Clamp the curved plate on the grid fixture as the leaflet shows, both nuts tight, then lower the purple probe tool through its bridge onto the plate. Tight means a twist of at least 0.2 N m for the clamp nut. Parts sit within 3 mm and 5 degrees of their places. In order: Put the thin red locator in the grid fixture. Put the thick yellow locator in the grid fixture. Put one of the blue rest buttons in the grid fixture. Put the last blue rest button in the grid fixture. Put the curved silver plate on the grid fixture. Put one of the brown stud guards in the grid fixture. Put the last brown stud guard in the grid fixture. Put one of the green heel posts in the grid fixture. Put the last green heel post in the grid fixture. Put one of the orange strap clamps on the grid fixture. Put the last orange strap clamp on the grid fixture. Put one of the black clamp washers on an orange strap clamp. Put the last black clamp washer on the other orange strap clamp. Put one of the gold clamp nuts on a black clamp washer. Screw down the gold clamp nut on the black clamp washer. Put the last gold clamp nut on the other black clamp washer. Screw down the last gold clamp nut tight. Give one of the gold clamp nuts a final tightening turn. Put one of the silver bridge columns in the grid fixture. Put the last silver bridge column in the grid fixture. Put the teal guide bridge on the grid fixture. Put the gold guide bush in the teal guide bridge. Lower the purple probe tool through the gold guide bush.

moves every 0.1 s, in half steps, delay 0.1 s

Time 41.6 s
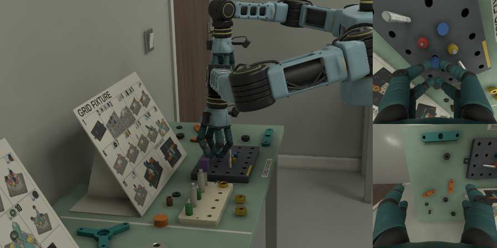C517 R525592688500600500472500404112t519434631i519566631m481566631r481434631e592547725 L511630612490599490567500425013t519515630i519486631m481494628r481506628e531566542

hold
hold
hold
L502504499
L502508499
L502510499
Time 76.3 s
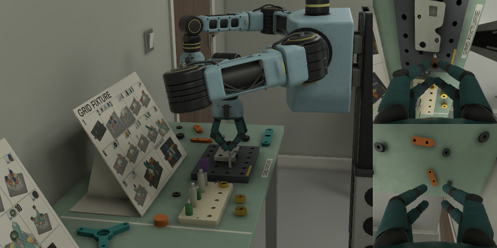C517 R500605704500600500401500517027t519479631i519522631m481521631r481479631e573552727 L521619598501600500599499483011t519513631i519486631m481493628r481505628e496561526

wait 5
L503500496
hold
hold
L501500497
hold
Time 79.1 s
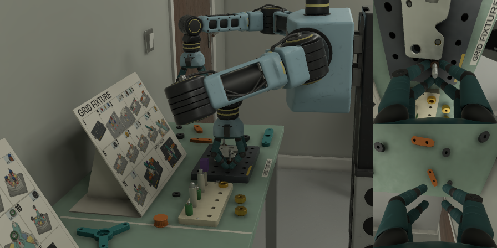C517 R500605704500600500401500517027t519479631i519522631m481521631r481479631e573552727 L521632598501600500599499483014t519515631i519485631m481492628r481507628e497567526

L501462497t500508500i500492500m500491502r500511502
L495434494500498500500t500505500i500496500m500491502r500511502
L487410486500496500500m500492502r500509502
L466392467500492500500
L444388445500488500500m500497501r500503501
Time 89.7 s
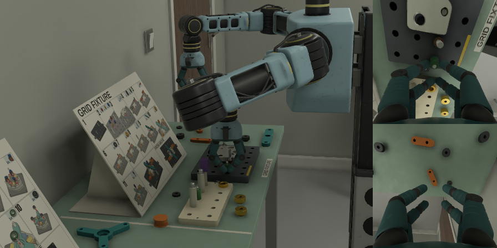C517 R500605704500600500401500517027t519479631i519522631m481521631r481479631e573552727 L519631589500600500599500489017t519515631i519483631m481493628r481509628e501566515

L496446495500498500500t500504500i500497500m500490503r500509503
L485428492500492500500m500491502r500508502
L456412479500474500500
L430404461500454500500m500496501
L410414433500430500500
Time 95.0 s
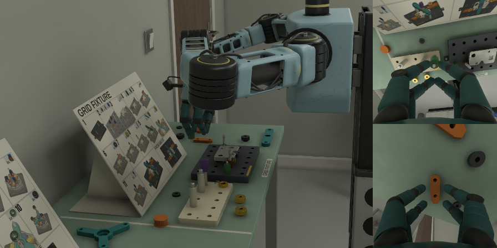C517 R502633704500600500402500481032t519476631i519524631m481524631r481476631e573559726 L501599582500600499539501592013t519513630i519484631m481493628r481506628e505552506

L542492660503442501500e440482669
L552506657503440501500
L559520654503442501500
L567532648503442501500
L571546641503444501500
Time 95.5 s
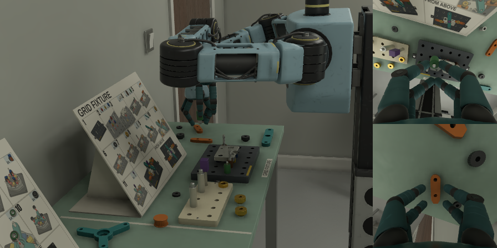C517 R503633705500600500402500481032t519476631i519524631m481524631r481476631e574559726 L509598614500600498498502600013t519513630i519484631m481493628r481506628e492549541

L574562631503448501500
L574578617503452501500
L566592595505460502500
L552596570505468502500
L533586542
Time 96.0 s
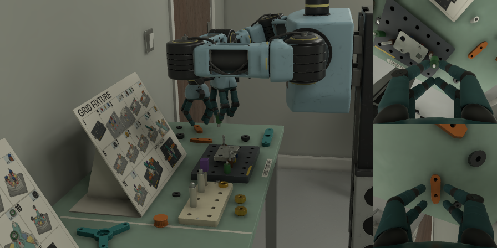C517 R503633705500600500402500481032t519476631i519524631m481524631r481476631e574559726 L523611641501600498463502593013t519513630i519484631m481493628r481506628e496554570

L519570520503490501500
L510550506
L504534500
L502520499
L501512497t500494498i500512495m500502499r500498499
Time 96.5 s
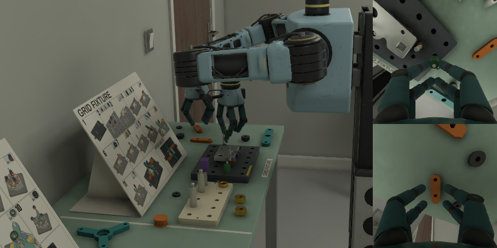C517 R503633705500600500402500481032t519476631i519524631m481524631r481476631e573559726 L527625647500600499455501589013t519513630i519484631m481493628r481506628e499560576

Lt500497499i500508497m500498501r500502501
Li500506498m500497502r500504502
Lt500497499
Lr500502501
Lm500499500
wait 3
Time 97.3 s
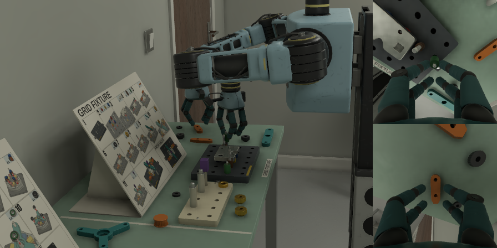C517 R503633705500600500402500481032t519476631i519524631m481524631r481476631e573559726 L527626647500600499455501589014t519514631i519484631m481490629r481509629e499561576

hold
L500498496
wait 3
R501502497 L501504497
R498506496 L502508499
R498518496 L504512498
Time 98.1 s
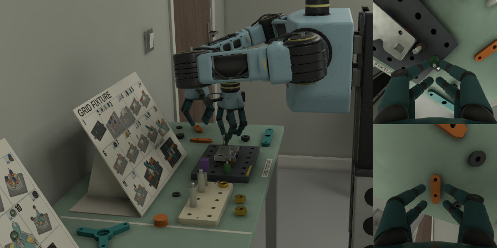C517 R503633705500600500402500481032t519476631i519524631m481524631r481476631e573559726 L527627646500600499455501589014t519514631i519484631m481490629r481509629e499561576

R498528496 L504512498
R501532497 L503510496
R503526496 L501508497
R504516498
hold
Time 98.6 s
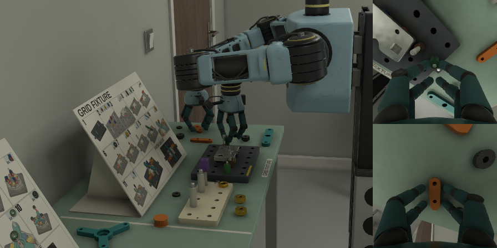C517 R502639704500600500402500481032t519476631i519524631m481524631r481476631e572561726 L527629646500600499455501589014t519514631i519484631m481490629r481509629e499562576

hold
hold
L501504497
L501508497
Ri500501501 L501510497
Rt500501501m500501501r500499501 L502508499
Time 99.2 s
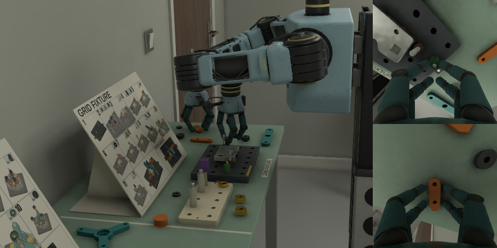C517 R502639704500600500402500481032t519476631i519524631m481524631r481476631e572561726 L527630646500600499455501589014t519514631i519484631m481490629r481509629e500563576

hold
hold
L501500497
hold
Rt500500499
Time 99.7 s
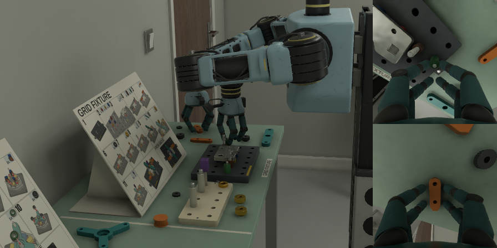C517 R502639704500600500402500481032t519476632i519524631m481524631r481476631e572561726 L527631646500600499455501589014t519514631i519484631m481490629r481509629e500563576

hold
Rt500506500i500494500m500494500r500506500 Lt500498500i500503499
R499506498t500505500 Lt500499500i500499500
Rt500505500 L501498497t500502500i500498500m500498500r500502500
Rt500505500i500494500m500494500r500506500 L501496497t500504500i500496500m500495500r500505500
Rt500501499i500497499m500498499r500503499 L501488497t500508500i500493500m500491501r500510501
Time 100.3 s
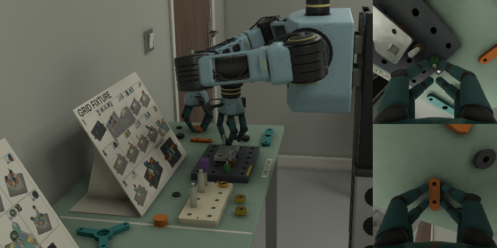C517 R502639704500600500402500481023t519481631i519520631m481520631r481479631e572561726 L527631646500600499455501589016t519515631i519483631m481490629r481510629e500563576

Rt500506497i500489496m500490496r500511496 L500476500i500496500m500491501r500510501
Rt500511495i500481492m500483492r500518492 L499458498m500493501
Rt500514494i500477490m500479490r500522490 L497440493t500501500m500495501r500504501
Rt500513495m500480491r500521491 L486424476r500502501
L469410449r500502501
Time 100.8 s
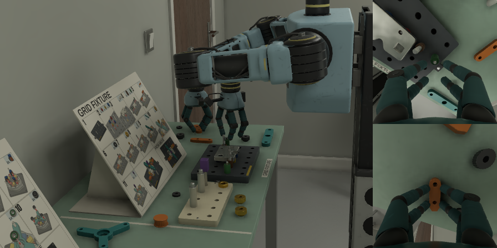C517 R502639704500600500402500481017t519484630i519517630m481516630r481483630e572561726 L527625646500600500455500589029t519523631i519478631m481479630r481521630e499560576

R504496498 L448410421r500501500
R504482498r500520492 L430420396
R507462483 L419436379
R510442457500504500500 L416452367i500499500
R516434419500510500500 L414466364
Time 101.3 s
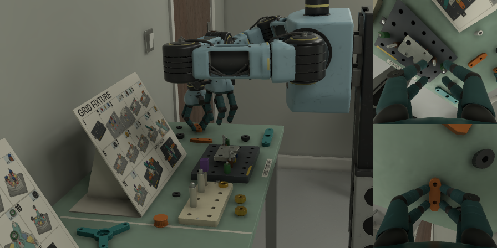C517 R502637704500600500402500481016t519484630i519517630m481516630r481483630e572560726 L516609631500600500455500589029t519523631i519478631m481478631r481522631e493552558

R523434382500516500500 L412476360
R528442355500518500500 L411484361
R530450341500520500500e440494478 L411490361
R533458333499520498500e425496469 L411494361
R535464332499520498500e410496457 L410498359
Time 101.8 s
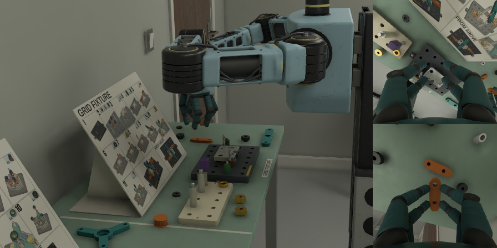C517 R506625682499600500400499491016t519484630i519517630m481516630r481483630e568558725 L498603604500600501455500589029t519523631i519477631m481478631r481522631e495551527

R535468330499522498500 L410502359
R535472330499522498500 L410504359
R535474330500522500500 L412506365
R534478331498520501500 L419508375
R535480330498520501500e396508386 L433510393
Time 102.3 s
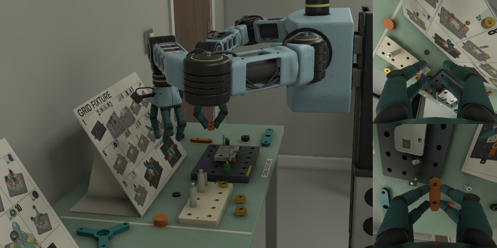C517 R512619647500600501400500506016t519484630i519517630m481516630r481483630e549559714 L479603576501600500455500589029t519523631i519477631m481478631r481522631e506552504

R535482330497522499500e403504373 L449508418
R536486336497522499500e416502367 L467506445
R534490346498520501500
R529496371498516501500
R523502400498512501500
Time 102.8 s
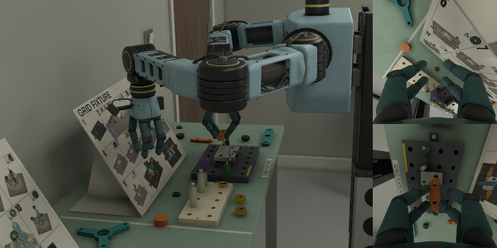C517 R518616613501600501402501521016t519484630i519517630m481516630r481483630e529560688 L469605560501600500455500589029t519523631i519477631m481478631r481522631e512552497

R516510437
R509514469
R506516488
R504512498
R502508499498500501500
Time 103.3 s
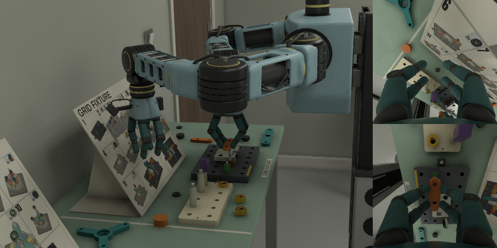C517 R521618600501600501403500526016t519484630i519517630m481516630r481483630e525561676 L468605559500600500455501589029t519523631i519477631m481478631r481522631e512552497

hold
hold
hold
L503498501
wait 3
R504498503
R504500505 L503498505
hold
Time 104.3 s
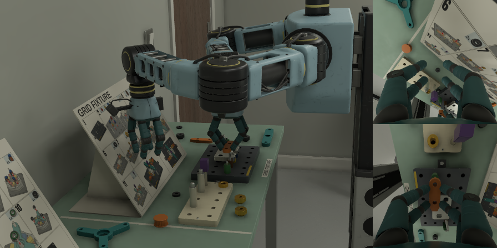C517 R521619599500600500403500526016t519484630i519517630m481516630r481483630e525562676 L468605559500600500455501589029t519523631i519477631m481478631r481522631e513552497

hold
hold
hold
R503502501500498500500
R503504501500496500500
R503508501
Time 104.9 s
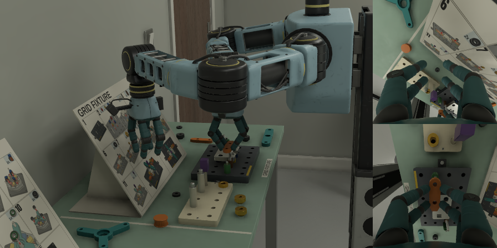C517 R521619600500600500403500526016t519484630i519517630m481516630r481483630e525562676 L468605560500600500455501589029t519523631i519477631m481478631r481522631e512552498

R501512502
R503512501
R503510501
hold
hold
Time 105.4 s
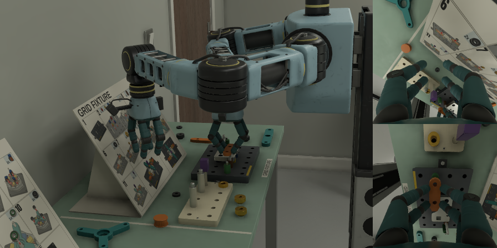C517 R521621600501600500403500524016t519484630i519517630m481516630r481483630e525563676 L468605560500600500455501589029t519523631i519477631m481478631r481522631e512552498

hold
hold
R503514501
R503530501
R503536501
R503530501
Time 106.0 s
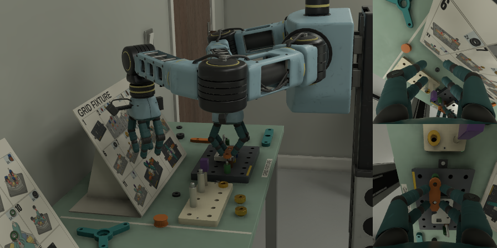C517 R521624600501600500403500524016t519484630i519517630m481516630r481483630e525564676 L468605560500600500455501589029t519523631i519477631m481478631r481522631e512552498

R504518503
R503508501
hold
hold
hold
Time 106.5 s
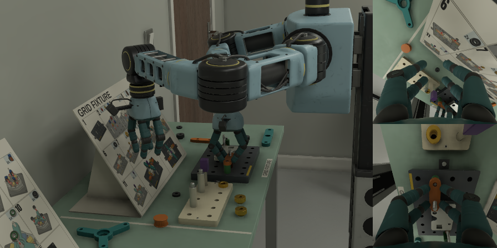C517 R521628600500600500403500524016t519484630i519517630m481516630r481483630e526566676 L468605560500600500455501589029t519523631i519477631m481478631r481522631e512552498

Lt500502501i500498501m500497501r500503501
Lt500512503i500488503m500487503r500513503
Lt500528503i500472503m500472503r500528503
Lt500535500i500463500m500463500r500537500
Lt500530496i500468497m500468497r500532497
Lt500517496
hold
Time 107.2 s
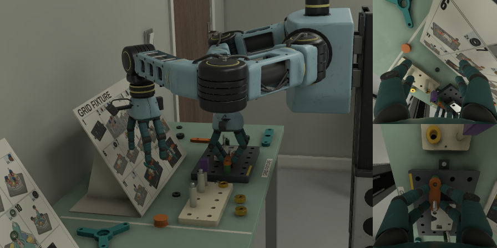C517 R521628600500600500403500524016t519484630i519517630m481516630r481483630e526566676 L468605560500600500455501589100t519559633i519443634m481443633r481557633e512552498

hold
hold
Rt500506498i500489496m500490496r500511496 Lm500499500
Rt500499500i500499500m500501500r500501500
R503496501t500498500i500502500m500502500r500498500
R503494501t500496500i500504500m500504500r500496500
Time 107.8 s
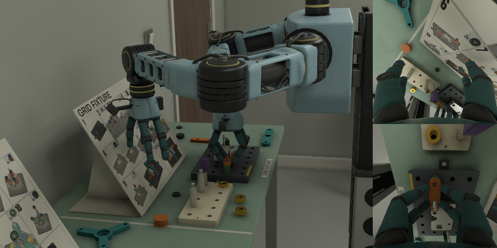C517 R521628600500600500403500524019t519483630i519518631m481517630r481482631e526566676 L468605560500600500455501589112t519566631i519434631m481434631r481566631e512552498

R504480503
R501462506500496500500
R495444527500484500500t500498500i500502500m500503500r500497500
R489434554500470500500t500497501i500502501m500503501
R480444596500446500500i500502501m500503501e525462588
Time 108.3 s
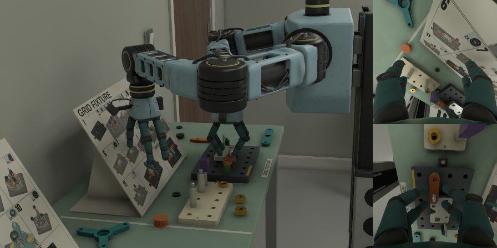C517 R521621602500600500402500520027t519479630i519522630m481521630r481478631e526564677 L468605560500600500455501589112t519566631i519434631m481434631r481566631e512552498

R472462631500426500500t500498501e544462619
R467486656500412500500i500501500
R465504666500406500500r500499500
R463520667502404499500
R465530666502404499500
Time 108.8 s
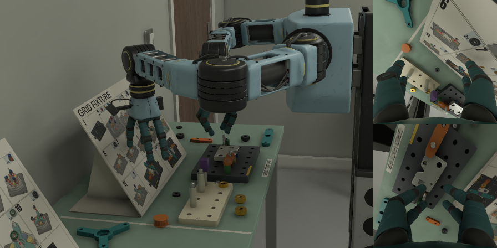C517 R514616629500600499406500467031t519476631i519523631m481523631r481476631e535558700 L468605560500600500455501589112t519566631i519434631m481434631r481566631e512552498

R465538666503406501500
R466542663503408501500
R468548655503412501500
R470548641502420499500e567498543
R477546609503438501500
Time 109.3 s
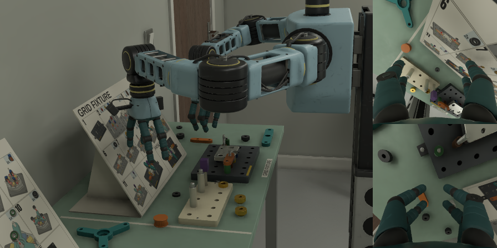C517 R507624661500600499445499416031t519476631i519524631m481524631r481476631e555559718 L468605560500600500455501589112t519566631i519434631m481434631r481566631e512552498

R486540576503458501500
R493534541503476501500
R498526519
R501518506
R501512502
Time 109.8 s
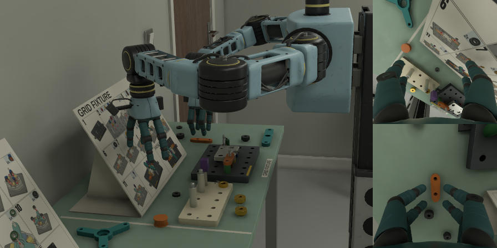C517 R504632674501600500468500405031t519476631i519524631m481524631r481476631e561559722 L468605560500600500455501589112t519566631i519434631m481434631r481566631e512552498

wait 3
R503500501
hold
hold
R503502496
R504506494498498501500
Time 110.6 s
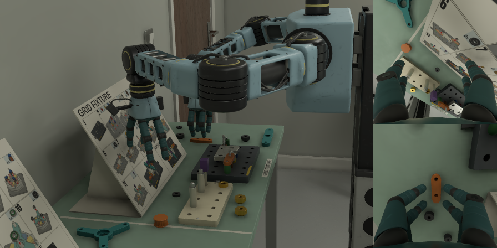C517 R504633674500600500468500405031t519476631i519524631m481524631r481476631e561560722 L468605560500600500455501589112t519566631i519434631m481434631r481566631e512552498

R504520494
R503530496
R504534498
R503528501
R503516501
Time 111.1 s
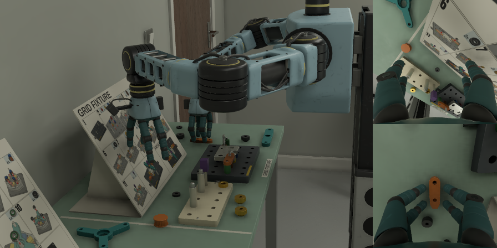C517 R504638673500600500469500405031t519476631i519524631m481524631r481476631e560562721 L468605560500600500455501589112t519566631i519434631m481434631r481566631e512552498

hold
hold
hold
R502504499t500505500i500495500m500495500r500505500 L508506503500506500500t500494500i500506500m500506500r500494500
Rr500510500 L514514506502512499500t500488500i500512500m500512500r500488500
R501506502i500495500m500495500r500504500 L521524512502520499500t500488500i500512500m500512500r500488500
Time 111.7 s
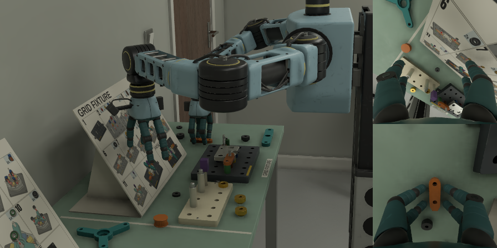C517 R504639673500600500469500405030t519477631i519523631m481523631r481477631e560562721 L469605560500600500456501590112t519564631i519436631m481435631r481564631e512552498

R501506502t500505500i500495500m500495500r500504500 L527534514501528497500t500488500i500511500m500511500r500489500
Rt500505500i500495500m500495500r500498500 L536544518501536497500t500488499i500511500m500511500r500489500
Rt500501500i500499500m500499500r500501500 L543554524501544497500t500488492i500511496m500511496r500489495
Rt500505498i500491497m500491497r500509497 L549564528501550497500t500487486i500511491m500511491r500489490
Rt500510496i500483493m500483493r500518494 L551568528500554496500t500485483i500515484m500515484r500483483
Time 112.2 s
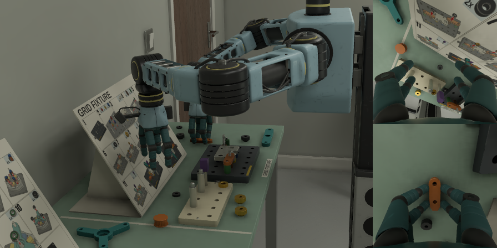C517 R504639673500600499469499405020t519482631i519518631m481518631r481481631e560562721 L474613563502600500475500597073t519543629i519454631m481453631r481546631e513555498

Rt500514494i500478490m500478490r500522491 L551570528500554496500t500488487i500515484m500515484r500485485
R503502501 L551568527500552496500t500490491i500512487m500512487r500488488e491516509
R504490500r500520491 L545562525503546496500t500497497i500508491m500509491r500492492e489514514
R505474496500494500500 L538556519501538497500t500497498i500502497m500503497r500498497
R511460481500474500500 L529546515501528497500i500502498m500503498r500498498
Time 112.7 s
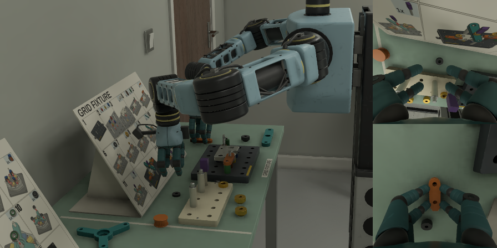C517 R504639673500600500468500405016t519484630i519516630m481517630r481484630e560562721 L484627569504600499512501599036t519525610i519473612m481473612r481526612e511559500

R521450461500450500500 L522536509502520499500t500499499
R531444440500422500500e480476492 L513528505500512500500t500497498i500506497m500506497r500494497
R539442425500402500500 L507522501t500498499i500501499m500501499r500499499
R542442417500390500500 L504518500t500500501
R545444414500384500500 L503514501t500501501i500499500
